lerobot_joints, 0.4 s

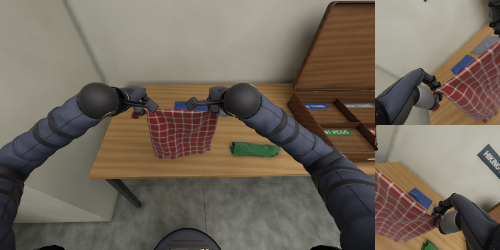R joints 52 28 -50 127 22 -104 56, 513 -90 361, 21 0 -98, 97 7 21, 0, tips 16 42 123, 24 54 125, 6 54 124, -10 43 56, -22 42 51. L joints 51 43 -46 131 33 -93 53, 510 153 363, 22 0 -98, -97 13 -21, 0, tips 16 -42 122, 23 -55 124, 6 -53 123, -10 -43 56, -22 -41 51. Torso joints 834. Base. Head 0 50. Camera 127 0 741, 64 0 -77, 0 -100 0
{"right_j1.pos": 52.1, "right_j2.pos": 28.2, "right_j3.pos": -49.7, "right_j4.pos": 127.2, "right_j5.pos": 22.2, "right_j6.pos": -103.6, "right_j7.pos": 55.6, "right_grip.pos": 0, "right_thumb_x.pos": 15.7, "right_thumb_y.pos": 41.7, "right_thumb_z.pos": 122.6, "right_index_x.pos": 23.9, "right_index_y.pos": 53.8, "right_index_z.pos": 124.6, "right_middle_x.pos": 5.7, "right_middle_y.pos": 53.8, "right_middle_z.pos": 123.9, "right_ring_x.pos": -9.9, "right_ring_y.pos": 42.8, "right_ring_z.pos": 55.8, "right_little_x.pos": -21.8, "right_little_y.pos": 41.8, "right_little_z.pos": 50.8, "left_j1.pos": 51.4, "left_j2.pos": 43.4, "left_j3.pos": -46.3, "left_j4.pos": 131.2, "left_j5.pos": 32.7, "left_j6.pos": -93.2, "left_j7.pos": 52.7, "left_grip.pos": 0, "left_thumb_x.pos": 15.9, "left_thumb_y.pos": -42.1, "left_thumb_z.pos": 121.9, "left_index_x.pos": 22.9, "left_index_y.pos": -55.1, "left_index_z.pos": 124.5, "left_middle_x.pos": 5.7, "left_middle_y.pos": -53.1, "left_middle_z.pos": 123.3, "left_ring_x.pos": -9.8, "left_ring_y.pos": -42.9, "left_ring_z.pos": 56.3, "left_little_x.pos": -21.8, "left_little_y.pos": -41.3, "left_little_z.pos": 51.5, "t1.pos": 833.8, "forward.pos": 0.0, "left.pos": 0.0, "turn_left.pos": 0.0, "pan.pos": 0.0, "tilt.pos": 50.0}

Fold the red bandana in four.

{"right_j1.pos": 52.2, "right_j2.pos": 26.4, "right_j3.pos": -51.2, "right_j4.pos": 126.5, "right_j5.pos": 20.6, "right_j6.pos": -104.2, "right_j7.pos": 56.2, "right_grip.pos": 0, "right_thumb_x.pos": 16.5, "right_thumb_y.pos": 49.3, "right_thumb_z.pos": 119.7, "right_index_x.pos": 22.7, "right_index_y.pos": 49.2, "right_index_z.pos": 122.8, "right_middle_x.pos": 5.6, "right_middle_y.pos": 50.6, "right_middle_z.pos": 123.1, "right_ring_x.pos": -10.1, "right_ring_y.pos": 43.1, "right_ring_z.pos": 55.7, "right_little_x.pos": -21.2, "right_little_y.pos": 41.3, "right_little_z.pos": 51.3, "left_j1.pos": 49.8, "left_j2.pos": 45.8, "left_j3.pos": -45.3, "left_j4.pos": 131.7, "left_j5.pos": 33.3, "left_j6.pos": -91.2, "left_j7.pos": 52.1, "left_grip.pos": 0, "left_thumb_x.pos": 16.5, "left_thumb_y.pos": -47.7, "left_thumb_z.pos": 119.9, "left_index_x.pos": 22.0, "left_index_y.pos": -50.2, "left_index_z.pos": 122.6, "left_middle_x.pos": 5.6, "left_middle_y.pos": -51.6, "left_middle_z.pos": 122.6, "left_ring_x.pos": -9.9, "left_ring_y.pos": -42.4, "left_ring_z.pos": 56.7, "left_little_x.pos": -21.5, "left_little_y.pos": -41.3, "left_little_z.pos": 51.4, "t1.pos": 833.8, "forward.pos": 0.0, "left.pos": 0.0, "turn_left.pos": 0.0, "pan.pos": 0.0, "tilt.pos": 50.1}
